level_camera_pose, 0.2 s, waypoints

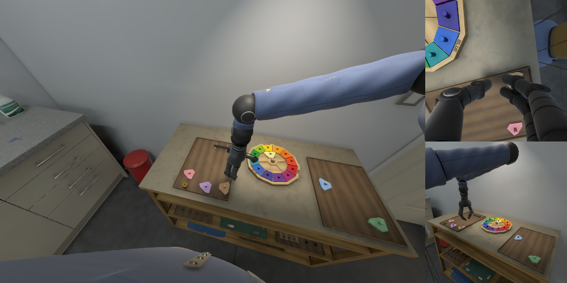R 106 601 396, 0 100 0, -55 0 -84, 17, tips 0 -20 177, 15 19 178, -15 19 178. Base. Camera 708, 0 70 71, 100 0 0
R526650349500600500445500416017t500500500i500500500m500500500 B500500500

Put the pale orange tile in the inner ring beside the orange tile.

R521651345500600500434500425017t500499500m500501500
